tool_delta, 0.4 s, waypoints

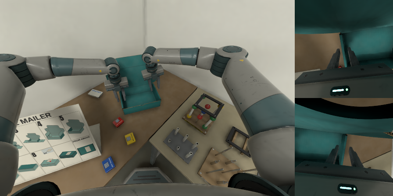R 55 540 545, 16 98 7, 95 -17 28, 44. L -178 568 462, 0 100 0, 96 0 29, 33. Base. Head -2 50. Camera 626, 0 77 64, 100 0 0

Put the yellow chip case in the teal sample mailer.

R455472432503499498508 L500494426500500499500 B500500500
